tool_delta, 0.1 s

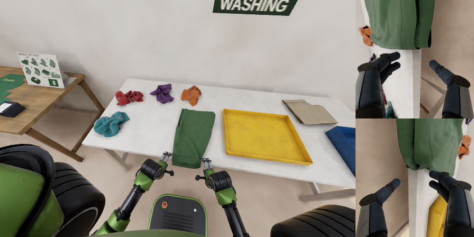R 170 781 235, -6 65 76, 0 -76 65, 59, tips 0 -39 145, 12 38 147, -12 38 146. L -66 778 272, 30 65 69, -20 75 -63, 60, tips 0 39 145, 12 -38 146, -12 -38 146. Base. Head 8 52. Camera 790, 0 79 62, 100 0 0

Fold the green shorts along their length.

R519503503500503499501t500500500i500500500m500500500 L517498504500501501501t500500500i500500500m500500500 B500500500
